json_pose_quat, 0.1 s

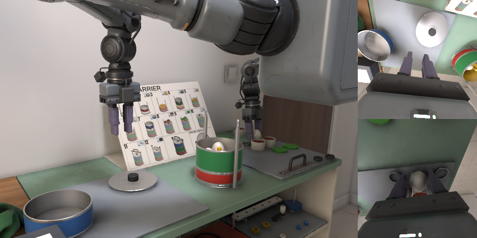R 482 -364 36, -15 -1 -99, 9 -100 0, 55. L 369 324 195, 0 0 -100, -1 -100 0, 28. Base. Camera -370 693 414, 78 -59 -23, -60 -80 1
{"right": {"position": [0.482, -0.364, 0.036], "rotation": [0.001, 0.996, 0.046, -0.077], "gripper": 0.055}, "left": {"position": [0.369, 0.324, 0.195], "rotation": [0.001, 1.000, -0.003, 0.000], "gripper": 0.028}, "base": [0.000, 0.000, 0.000]}

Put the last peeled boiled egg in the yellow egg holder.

{"right": {"gripper": 0.052}}
